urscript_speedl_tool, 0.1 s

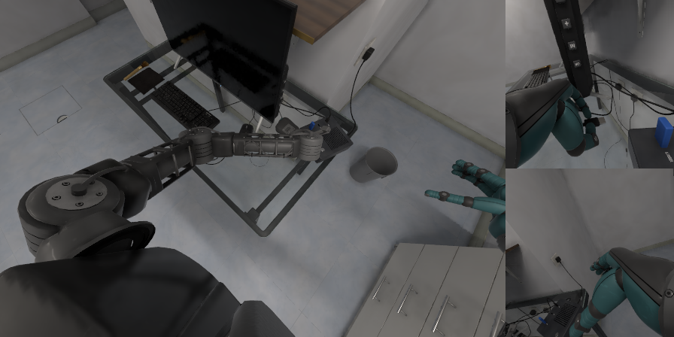R 461 381 121, -49 52 70, 80 -5 59, 96, tips 15 -12 123, 21 106 124, 4 106 125, -13 107 122. L 150 616 417, 17 90 41, 68 19 -71, 4, tips 17 -32 107, 19 -58 109, 6 -44 63, -10 -42 56. Camera 688, 0 93 36, 100 0 0

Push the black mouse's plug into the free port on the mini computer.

speedl(in_tool([0.000, 0.000, 0.000, 0.00, 0.00, 0.00]), a=5) # right
rq_move(0) # right
set_thumb([0.000, 0.000, 0.000]) # right
set_index([0.000, 0.000, 0.000]) # right
set_middle([0.000, 0.000, 0.000]) # right
set_ring([0.000, 0.000, 0.000]) # right
speedl(in_tool([0.038, 0.030, -0.063, 0.21, -0.31, 0.22]), a=5) # left
rq_move(255) # left
set_thumb([0.000, 0.000, 0.000]) # left
set_index([0.000, 0.000, 0.000]) # left
set_middle([0.000, 0.000, 0.000]) # left
set_ring([0.000, 0.000, 0.000]) # left
